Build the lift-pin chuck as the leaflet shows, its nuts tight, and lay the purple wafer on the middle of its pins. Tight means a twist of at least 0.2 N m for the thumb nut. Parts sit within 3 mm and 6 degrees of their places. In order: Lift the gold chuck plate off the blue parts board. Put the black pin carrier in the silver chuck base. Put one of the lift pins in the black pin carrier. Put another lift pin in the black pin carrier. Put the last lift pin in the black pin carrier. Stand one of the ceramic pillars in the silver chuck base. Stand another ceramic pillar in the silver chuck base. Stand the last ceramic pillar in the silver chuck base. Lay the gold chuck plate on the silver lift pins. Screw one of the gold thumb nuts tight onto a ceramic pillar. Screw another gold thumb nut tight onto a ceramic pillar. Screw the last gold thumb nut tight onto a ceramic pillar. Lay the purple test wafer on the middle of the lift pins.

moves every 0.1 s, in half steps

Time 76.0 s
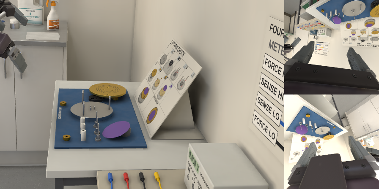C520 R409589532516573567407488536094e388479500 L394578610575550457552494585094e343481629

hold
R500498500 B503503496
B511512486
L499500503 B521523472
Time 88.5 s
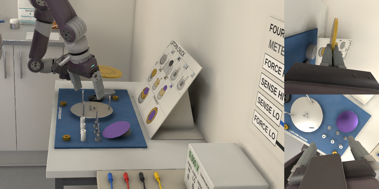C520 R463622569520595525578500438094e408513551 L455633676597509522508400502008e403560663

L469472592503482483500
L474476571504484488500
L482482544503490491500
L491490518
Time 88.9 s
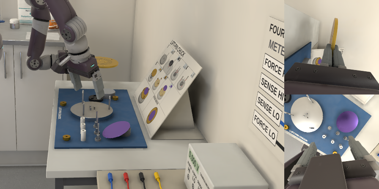C520 R463621570520595525578500438094e408513551 L451630689595501530501400500008e397561672

hold
hold
L499496498502500496500
L499496498
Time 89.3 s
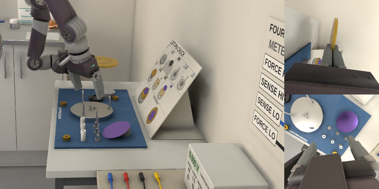C520 R463622569520595525578500438094e408513551 L451630689595501531501400500008e397561673

hold
R496498512500498500500
R498494536498494501500
R497500563496488501482
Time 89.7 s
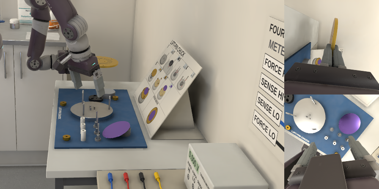C520 R463621575519595525580500440094e409513553 L451630689595500531501400500008e397561673

R498514589494484502500
R498526603494480502500
R498530606494480502500
R498532606494480502500
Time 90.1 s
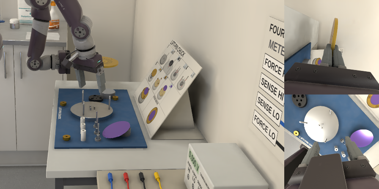C520 R463627596514597521587498452076e414516566 L451630689595501531501400500008e397561673

R495532605494480502500
R495530605497480502500
R495530605497480502500
R497530604497478502500
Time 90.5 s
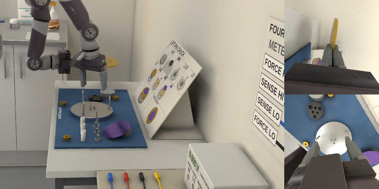C520 R463634618509598518594498465076e418525580 L451630689595501531501400500008e397561673

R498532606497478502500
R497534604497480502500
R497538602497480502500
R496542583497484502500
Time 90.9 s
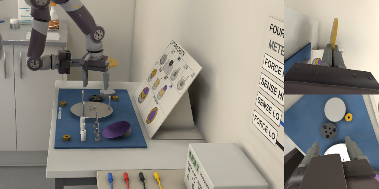C520 R462642640504599515598499480076e420539595 L451630689595501531501400500008e397561673

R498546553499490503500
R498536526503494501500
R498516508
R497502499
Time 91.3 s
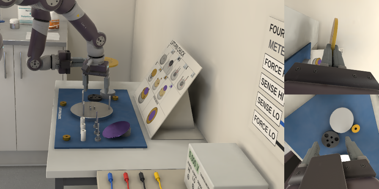C520 R462649646502599515599500483076e421549599 L451630689595501531501400500008e397561673

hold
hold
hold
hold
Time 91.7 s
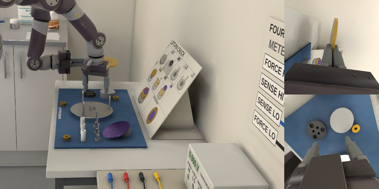C520 R462649646503599515599500483076e421549599 L451630689595501531501400500008e397561673

R495496503501488502500
R490496510502474503500
R486494515505466504500
R484494516507464503500
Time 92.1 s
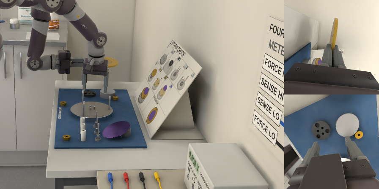C520 R460648649497598518600502502076e421550600 L451630689595501531501400500008e397561673

R483494517508464504500
R483494517508464504500
R484494516508464504500
R483496514509464503500
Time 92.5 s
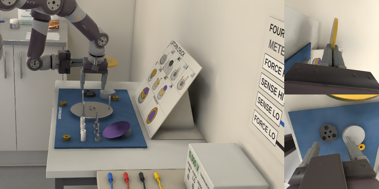C520 R457647653489597521596505529076e422553600 L451630689595501531501400500008e397561673

R484494516509464503500
R483496517511464502500
R483496517511464502500
R484498516511464502500
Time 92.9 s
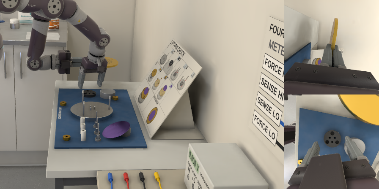C520 R454647657481595524584503554076e422556601 L451630689595501531501400500008e397561673

R486500515511468502500e506516505
R487506509510476500500
R492504503507486500500
R497500499 L498496497501500497500
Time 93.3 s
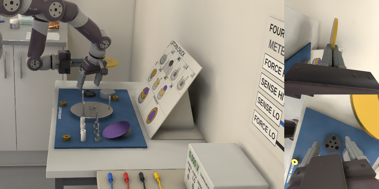C520 R452648659476593526575500567076e423559602 L451630689595500531501400500008e397561673

hold
hold
R499514496
R498530494
R498534494
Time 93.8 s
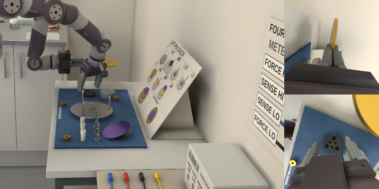C520 R452651659476593527575500566076e423562602 L451630689595500531500400500008e397561673

R499528496
R498516497
hold
hold
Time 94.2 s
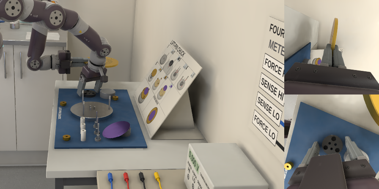C520 R453655659476593527575500566076e423566602 L451630689595500531500400500008e397561673

R498498497500500500479
hold
hold
hold
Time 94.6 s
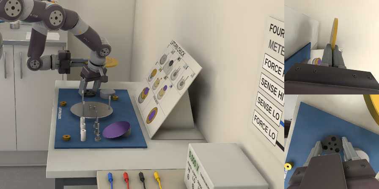C520 R453655659476593527575500566059e423566602 L451630689595500531500400500008e397561673

R498494497
R498474497500502500495
R499450491500504500500
R502430472499510498500
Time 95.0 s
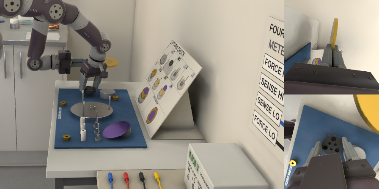C520 R453649657477593527576500564059e423560602 L451630689595500531500400500008e397561673

R508422451499520498500
R511436432497528499500
R514456418497532502500
R515470412498534501500
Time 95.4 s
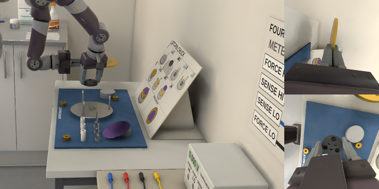C520 R456637643484594531588500547059e423541594 L451630689595500531500400500008e397561673

R516476414498536501500
R516480414498536501500
R515480412498536501500
R515486412500536500500
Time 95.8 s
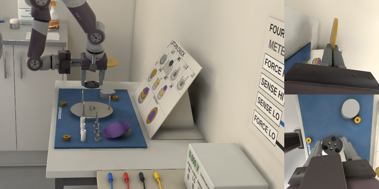C520 R459633625492594534598500522059e423530583 L451630689595500531500400500008e397561673

R514498415500536500500
R512528429501530502500
R509556445501522502500
R504562468502512499500
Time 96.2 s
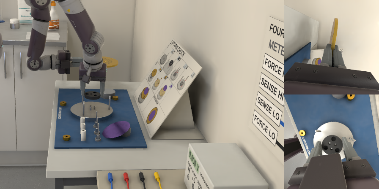C520 R462641612498593536600501503059e425531575 L451630689595500531500400500008e397561673

R500552486
R498528494499502498500
R498508497
hold
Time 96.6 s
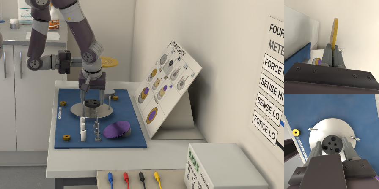C520 R462647612499594535600500502059e426536575 L451630689595500531500400500008e397561673

hold
R497504499
R496510501
R496512501
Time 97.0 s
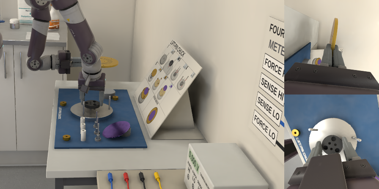C520 R462648612499594535600500502059e426537575 L451630689595500531500400500008e397561673

R499512498
R499514498
R498514497
R498510497
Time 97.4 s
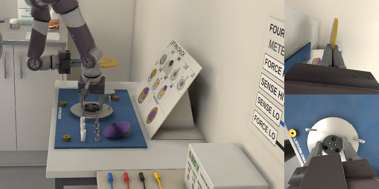C520 R462651612499594535600500502059e427540575 L451630689595500531500400500008e397561673

hold
hold
R499500498500500500510
R499500498500500500509
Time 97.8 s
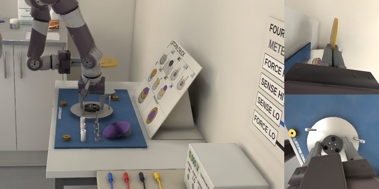C520 R462652612499594535600500502069e427540575 L451630689595500531500400500008e397561673

hold
hold
R496486498
R496466498
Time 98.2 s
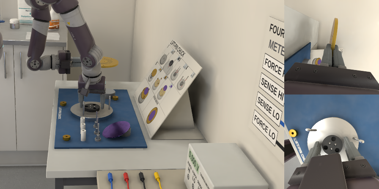C520 R462651612499594535600500502068e427539575 L451630689595500531500400500008e397561673

R501446487500504500500
R505430472500512500500
R509436453498520501460
R513458438498528501460
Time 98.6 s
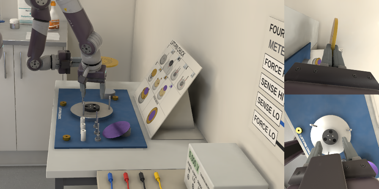C520 R463638607502594535600500493060e424529571 L451630689595500531500400500008e397561673

R516480428498532501462
R517494425498532501500
R517500425498532501500
R514504425498534501500
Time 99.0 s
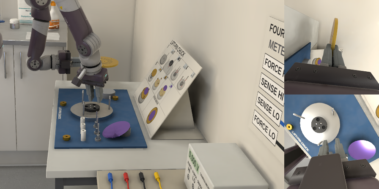C520 R467636590511594533595501468022e423525563 L451630689595500531500400500008e397561673

R514506432499532498500
R509512445499524498500
R507510464500516500500
hold
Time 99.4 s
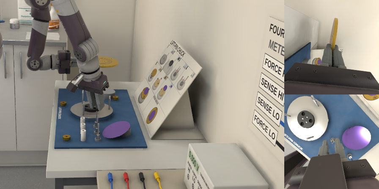C520 R470638581516594531588501453022e423526557 L451630689595500531500400500008e397561673

hold
hold
hold
hold
R497514499499500498500
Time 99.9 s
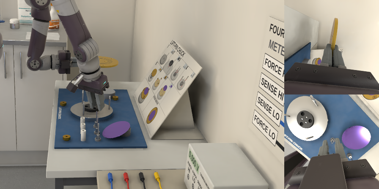C520 R470638581516594530588500453022e424526557 L451630689595500531500400500008e397561673

R496532501
R494536499
R497532499
R497530499
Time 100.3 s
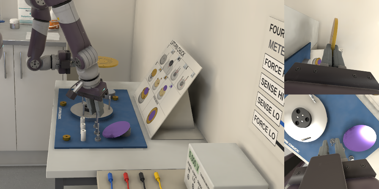C520 R469646581516594530588500453022e425532558 L451630689595500531500400500008e397561673

R496526498
R496514498
hold
hold
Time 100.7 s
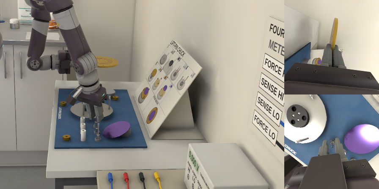C520 R469649581516594530588500453022e426535558 L451630689595500531500400500008e397561673

hold
R499498498500500500478
hold
hold
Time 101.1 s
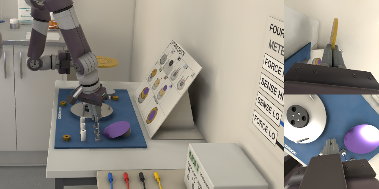C520 R469649581516594530588500453003e426535558 L451630689595500531500400500008e397561673

hold
R496496498
R497480499
R496462508500498500500
R492456537500492500500
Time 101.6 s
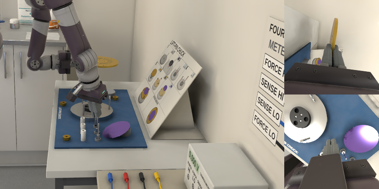C520 R469646582516594530589500453003e425532558 L451630689595500531500400500008e397561673

R488460571500488500500
R484468593500484500500
R482476600501482502500
R483482602503480501500
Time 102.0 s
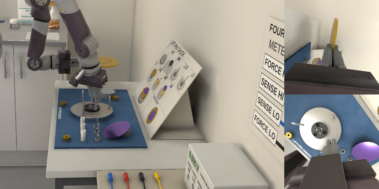C520 R466639600513594530593500463003e423527569 L451630689595500531500400500008e397561673

R484490596503482501500
R486506571503486501500
R491518543503492501500
R495516518
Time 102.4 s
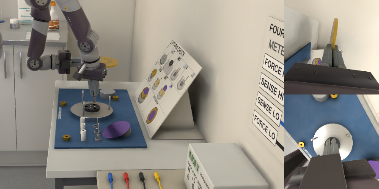C520 R464640615509594532596500473003e422530577 L451630689595500531500400500008e397561673

hold
hold
hold
hold
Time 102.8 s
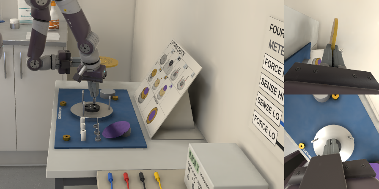C520 R464641616509594533596500473003e423531578 L451630689595500531500400500008e397561673

hold
R501502497
R501506497
R499510496
R498510497
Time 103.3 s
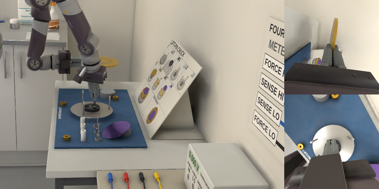C520 R464642616509594533596501473003e423532578 L451630689595500531500400500008e397561673

R498510497
R496510498
hold
hold
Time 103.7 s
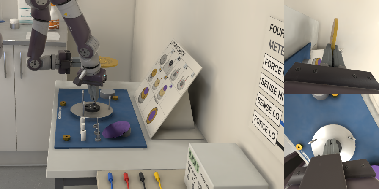C520 R464645616509594533596500473003e423534578 L451630689595500531500400500008e397561673

hold
R499498498500500500513
hold
hold
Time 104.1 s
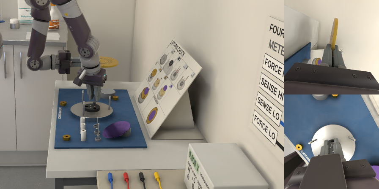C520 R464645616509594533596500473016e424534578 L451630689595500531500400500008e397561673

hold
R498484497
R498460497
R500442483500502500506
R505436458500508500500
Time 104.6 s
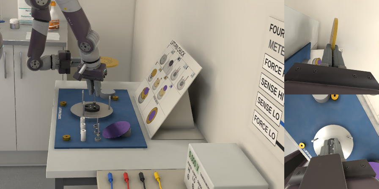C520 R464638615509594533596500472017e422528577 L451630689595500531500400500008e397561673

R510450427500514500500
R512480402498518501500
R515504388498520501500e514490447
R515514385498522501500
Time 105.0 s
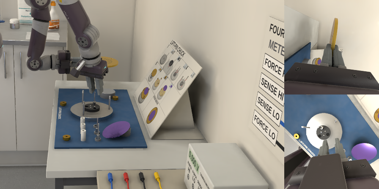C520 R467632597513594531592500461022e421522566 L451630689595500531500400500008e397561673

R515518385498524501500
R515518385499524498500
R513518399499520498500
R507522422499516498500
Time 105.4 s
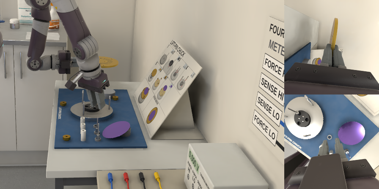C520 R471636574518594529585500447022e423524554 L451630689595500531500400500008e397561673

R503518452497510499500
R500508478
hold
L497496499
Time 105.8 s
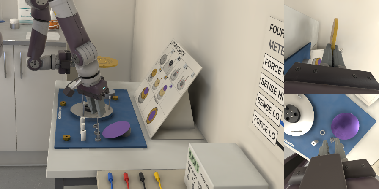C520 R472639568519594527582500443022e424525550 L451630689595500531500400500008e397561673

hold
R497508499
R498524501
R498532501
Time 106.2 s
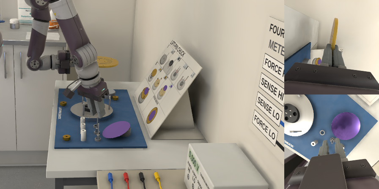C520 R472641569519594527582500443022e424527551 L451630689595500531500400500008e397561673

R497534499
R497530499502502499500
R494528499
R496520498
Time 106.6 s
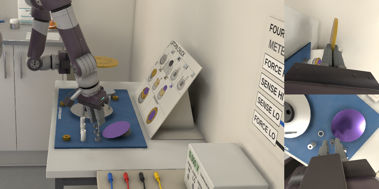C520 R471648569519594528582500443022e426534551 L451630689595500531500400500008e397561673

R499508498
hold
hold
R497498499500500500478
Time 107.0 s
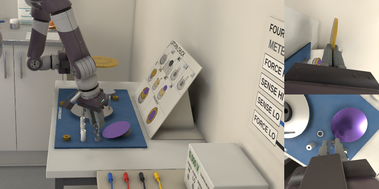C520 R471649569519594528582500443022e426535551 L451630689595500531500400500008e397561673

hold
hold
hold
R497488499
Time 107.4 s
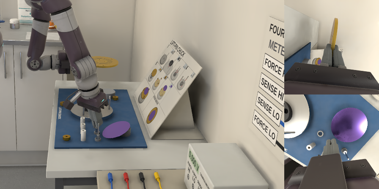C520 R471649569519594528582500443003e426535551 L451630689595500531500400500008e397561673

R497468502500498500500
R494458523500494500500
R489464561500488500500
R484476589500482500500
